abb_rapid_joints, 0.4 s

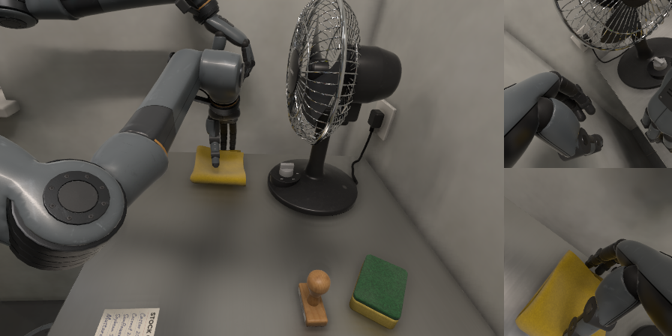R joints 31 44 -26 98 57 -79 -9, 601 -225 47, -14 -14 -98, 72 67 -20, 92, tips 17 -8 123, 28 100 125, 6 101 125, -17 101 121. L joints 84 3 -47 43 59 -64 5, 711 -158 201, 1 0 -100, -70 71 -1, 30, tips 17 -24 123, 26 -70 125, 6 -70 124, -15 -70 121. Torso joints 727. Camera 192 -670 403, 65 53 -55, 66 -75 6
T_ROB_R: MoveAbsJ [30.9,43.7,-25.7,97.9,57.3,-79.1,-8.8], vmax, fine, tool0;
T_ROB_R: g_MoveTo 92.0;
T_ROB_R: Set_thumb [16.7,-7.9,123.4];
T_ROB_R: Set_index [28.5,100.2,125.0];
T_ROB_R: Set_middle [5.6,101.0,124.8];
T_ROB_R: Set_ring [-17.4,100.8,120.7];
T_ROB_L: MoveAbsJ [83.7,2.6,-46.6,43.2,58.7,-63.7,5.4], vmax, fine, tool0;
T_ROB_L: g_MoveTo 30.1;
T_ROB_L: Set_thumb [16.9,-23.6,123.3];
T_ROB_L: Set_index [25.6,-70.1,124.7];
T_ROB_L: Set_middle [5.6,-70.3,124.5];
T_ROB_L: Set_ring [-14.7,-70.4,121.0];
Set_torso [727.4];

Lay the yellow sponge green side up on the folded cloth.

T_ROB_R: MoveAbsJ [30.3,43.2,-25.1,98.0,57.1,-77.1,-9.3], vmax, fine, tool0;
T_ROB_R: g_MoveTo 92.5;
T_ROB_R: Set_thumb [17.0,-7.3,123.0];
T_ROB_R: Set_index [28.5,101.4,125.1];
T_ROB_R: Set_middle [5.6,101.0,124.7];
T_ROB_R: Set_ring [-17.7,101.1,120.5];
T_ROB_L: MoveAbsJ [83.6,2.6,-46.6,43.3,58.6,-63.7,5.5], vmax, fine, tool0;
T_ROB_L: g_MoveTo 30.4;
T_ROB_L: Set_thumb [16.7,-23.0,123.2];
T_ROB_L: Set_index [26.1,-70.5,124.7];
T_ROB_L: Set_middle [5.6,-70.7,124.4];
T_ROB_L: Set_ring [-14.5,-70.5,121.0];
